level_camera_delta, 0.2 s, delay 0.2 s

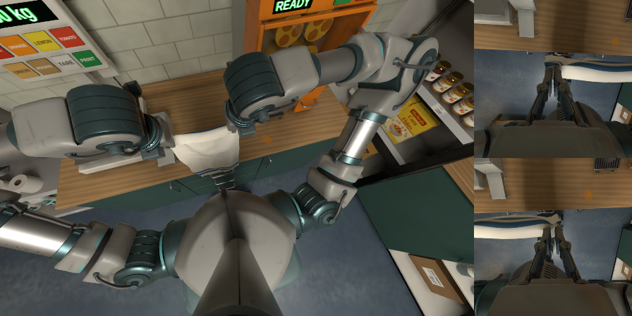R 0 376 237, -10 95 31, 96 1 27, 8. L -182 377 188, -9 95 31, 96 0 28, 2. Base. Head -16 69. Camera 808, 0 93 36, 100 0 0

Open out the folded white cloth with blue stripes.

R500481494502500500499 L500481494502500501498 B500500500
